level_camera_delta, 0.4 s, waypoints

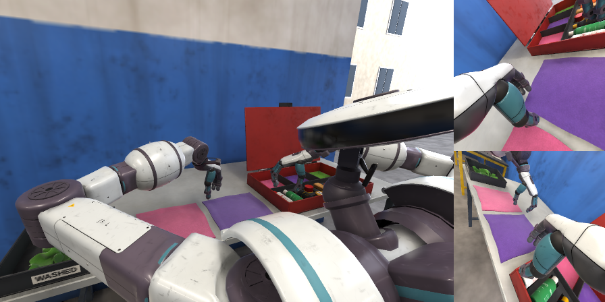R 265 393 853, -12 99 -2, -91 -10 41, 66, tips 22 14 153, 30 100 155, 6 101 155. L -54 444 884, 2 100 0, -35 1 -94, 65, tips 21 -15 153, 30 -101 155, 6 -101 155. Base. Camera 1361, 1 28 96, 100 -2 0

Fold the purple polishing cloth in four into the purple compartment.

R423533544496555492499t500501500i500501500m500501500 L515514472500450498499t500500500i500500500m500500500 B500500500
